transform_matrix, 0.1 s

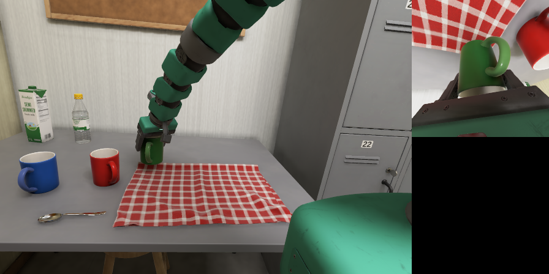R 616 423 98, 44 30 -85, -57 82 0, 79. Camera -80 302 362, 95 -9 -31, -7 -99 8
matrix: -0.697 -0.568 0.438 0.616 -0.481 0.823 0.303 0.423 -0.533 0.001 -0.846 0.098; gripper: 0.079

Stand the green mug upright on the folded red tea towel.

matrix: -0.701 -0.561 0.440 0.604 -0.474 0.828 0.299 0.405 -0.532 0.001 -0.847 0.098; gripper: 0.069
